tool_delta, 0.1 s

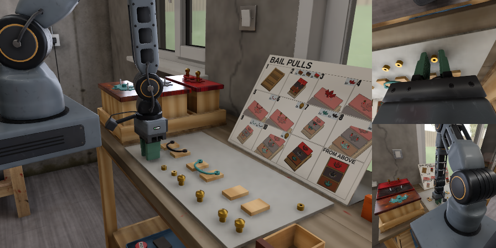R -98 352 800, 0 100 0, -50 0 87, 22. Base. Camera 376, 0 32 95, 100 0 0

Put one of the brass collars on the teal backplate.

R500500501500500500478 B500500500
